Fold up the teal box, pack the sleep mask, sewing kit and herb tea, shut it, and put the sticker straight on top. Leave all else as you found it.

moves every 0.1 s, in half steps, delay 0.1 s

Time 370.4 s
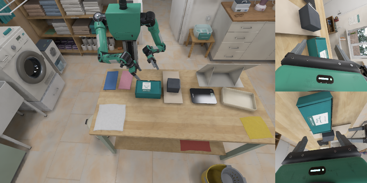C554 R498721455550587495510500599100e411717516 L537737491539534414463421451100e562764605

hold
hold
hold
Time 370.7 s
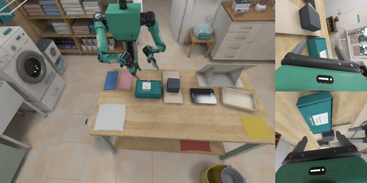C554 R498721456550587495510500599100e411717516 L537737491539534414463421451100e562764605

hold
hold
hold
hold
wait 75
done
